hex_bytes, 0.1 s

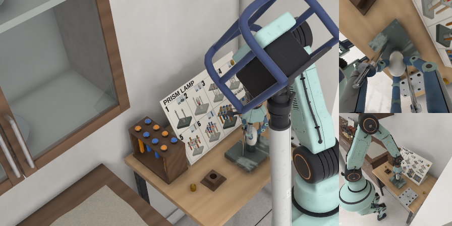R 210 1339 1244, 0 100 -1, 42 1 91, 34, tips 0 -23 146, 26 12 146, -19 13 146. Base. Camera 2231, -6 70 72, 100 9 0

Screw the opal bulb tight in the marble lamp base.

80080080080680A72CBAB8007DF80281C8198017E3819802800800800
